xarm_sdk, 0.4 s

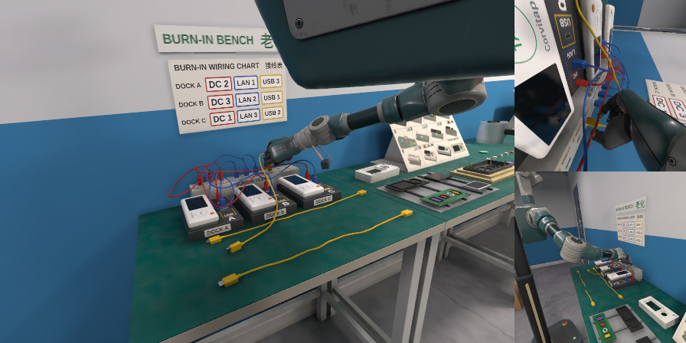R 574 -392 101, 78 -24 -57, 30 95 1, 11, tips 15 28 124, 15 66 125, 6 43 73, -10 41 64, -21 39 58. Base. Camera -6 211 345, 70 -64 -31, -69 -72 -7
arm.set_servo_cartesian([574.0, -392.4, 100.6, 178.6, 55.1, 161.2])
arm.set_gripper_position(102)
arm.move_thumb(14.9, 28.1, 124.0)
arm.move_index(15.1, 66.3, 125.1)
arm.move_middle(6.0, 42.8, 73.1)
arm.move_ring(-9.8, 40.7, 64.3)
arm.move_little(-21.2, 38.9, 58.1)
base.move(0.0, 0.0, 0.0)

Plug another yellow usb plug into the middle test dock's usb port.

arm.set_servo_cartesian([536.0, -363.4, 147.9, 174.2, 44.3, 162.6])
arm.set_gripper_position(70)
arm.move_thumb(15.1, 30.2, 123.6)
arm.move_index(15.2, 64.6, 125.0)
arm.move_middle(5.7, 43.2, 73.9)
arm.move_ring(-9.9, 40.7, 64.9)
arm.move_little(-21.2, 39.3, 59.7)
